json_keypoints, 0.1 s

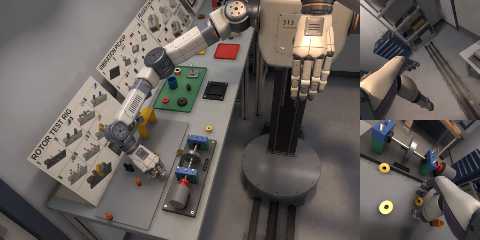R 559 -459 23, 0 0 -100, 26 96 0, 39, tips 15 20 124, 24 73 125, 6 74 125, -10 40 66, -21 39 60. L 507 -7 487, 0 0 -100, -100 0 0, 96, tips 15 12 123, 21 -106 124, 4 -106 125, -13 -107 122, -28 -104 102. Base. Camera 1068 -37 948, -61 -32 -73, -30 94 -16
{"right": {"points": [558.8, -459.6, 143.0, 551.4, -487.6, 22.8, 566.9, -430.9, 23.1], "thumb": [15.1, 19.7, 124.3], "index": [23.7, 73.4, 125.4], "middle": [6.3, 73.5, 125.1], "ring": [-9.8, 40.3, 65.8], "little": [-21.2, 39.0, 59.6]}, "left": {"points": [507.5, -6.5, 607.0, 449.5, -6.6, 487.0, 565.5, -6.6, 487.0], "thumb": [15.0, 12.0, 123.1], "index": [21.1, -105.7, 124.2], "middle": [4.0, -106.2, 125.3], "ring": [-12.6, -106.9, 121.5], "little": [-28.2, -104.4, 102.2]}, "base": [0.0, 0.0, 0.000]}

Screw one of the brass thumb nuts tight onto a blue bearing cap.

{"right": {"points": [558.8, -459.7, 144.9, 551.4, -487.6, 24.8, 566.9, -430.9, 25.1], "thumb": [14.9, 19.7, 124.8], "index": [23.7, 73.4, 125.6], "middle": [6.4, 73.2, 125.6], "ring": [-9.8, 40.3, 65.4], "little": [-20.9, 39.0, 59.6]}, "left": {"points": [507.8, -6.9, 606.9, 449.7, -6.9, 486.9, 565.7, -6.9, 486.9]}, "base": [0.1, 0.0, 0.000]}
